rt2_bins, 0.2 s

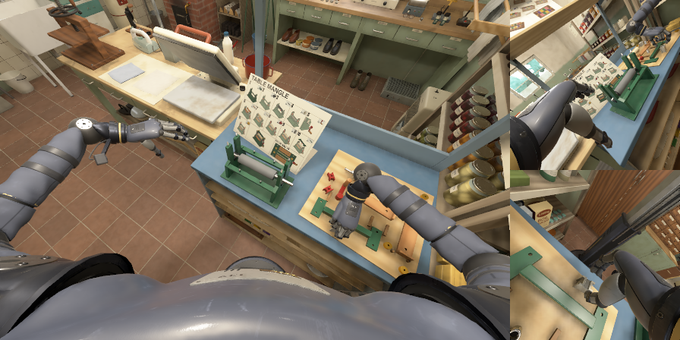R 310 -298 74, 0 0 -100, -94 33 0, 40, tips 15 20 124, 24 74 125, 6 75 125, -10 40 66, -22 39 60. L 499 309 251, 18 -40 -90, -38 82 -44, 96, tips 15 12 123, 21 -106 124, 4 -106 125, -13 -107 122, -28 -104 102. Base. Camera 118 4 747, 52 3 -85, 6 -100 0

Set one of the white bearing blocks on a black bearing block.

0 129 128 113 127 128 127 150 128 128 128 128 128 128 128 128 128 128 128 128 128 128 128 128 128 128 128 128 128 0 128 128 128 128 128 128 128 128 128 128 128 128 128 128 128 128 128 128
